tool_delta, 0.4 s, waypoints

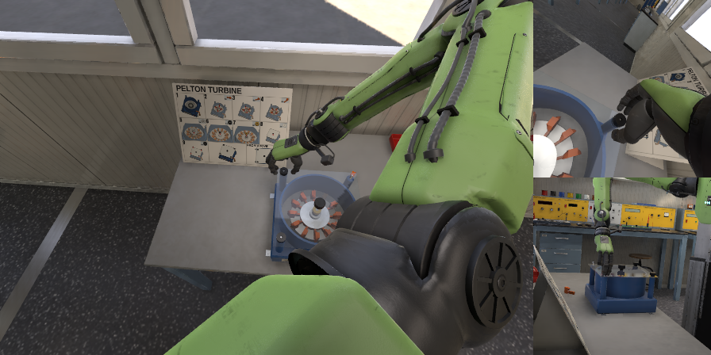R 55 580 400, 4 100 2, -99 3 16, 39, tips 15 20 124, 24 74 126, 6 74 125, -10 40 66. Base. Head -37 57. Camera 757, 0 84 54, 100 0 0

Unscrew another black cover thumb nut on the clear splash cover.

R500502501501507551501t499500500i500501500m500500500r500500500
